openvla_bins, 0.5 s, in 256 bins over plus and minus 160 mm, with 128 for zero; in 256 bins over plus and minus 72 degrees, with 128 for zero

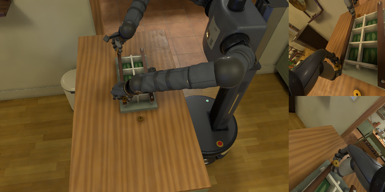R -139 -248 1254, 0 61 79, -51 -69 52, 18, tips 17 29 125, 24 61 125, 6 62 126, -9 40 63, -21 39 57. L -87 12 1053, 1 61 79, 77 50 -39, 19, tips 16 -31 124, 24 -64 125, 6 -65 125, -10 -40 62, -21 -40 56. Base. Camera 930, 0 -61 -79

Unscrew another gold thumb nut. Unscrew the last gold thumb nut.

129 129 127 128 102 94 8 127 129 128 128 127 128 128 128 128 127 128 125 128 128 127 128 129 127 128 101 94 9 127 131 129 128 127 128 128 128 128 128 127 125 127 127 125 128 128 128
